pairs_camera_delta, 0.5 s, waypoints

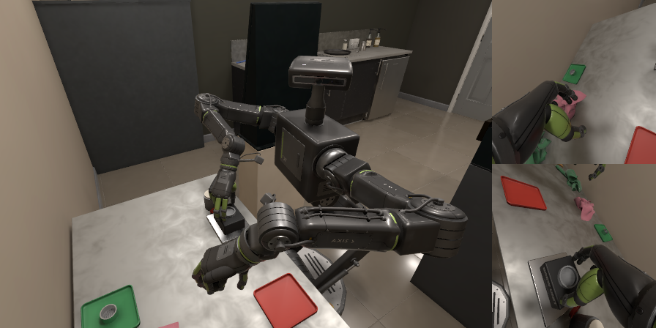R -65 156 931, 1 85 53, -36 50 -79, 78, tips 15 0 125, 24 93 126, 6 93 126, -10 40 66, -21 39 59. L -48 257 580, 1 85 53, 99 6 -11, 56, tips 15 -11 124, 24 -82 126, 6 -82 125, -10 -40 66, -21 -39 60. Base. Camera 1523, -1 -85 -53

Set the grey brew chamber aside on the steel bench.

R: position x=-5 y=-26 z=-7 rotation rx=+0.0 ry=+0.2 rz=+0.1 thumb thumb_x=+0 thumb_y=+0 thumb_z=+0 index index_x=+0 index_y=+0 index_z=+0 middle middle_x=+0 middle_y=+0 middle_z=+0 ring ring_x=+0 ring_y=+0 ring_z=+0 little little_x=+0 little_y=+0 little_z=+0 | L: position x=+0 y=+0 z=+0 grip=+1 thumb thumb_x=+0 thumb_y=+0 thumb_z=+0 index index_x=+0 index_y=+0 index_z=+0 middle middle_x=+0 middle_y=+0 middle_z=+0 ring ring_x=+0 ring_y=+0 ring_z=+0 little little_x=+0 little_y=+0 little_z=+0 | base forward=+0 left=+0 turn_left=+0.0
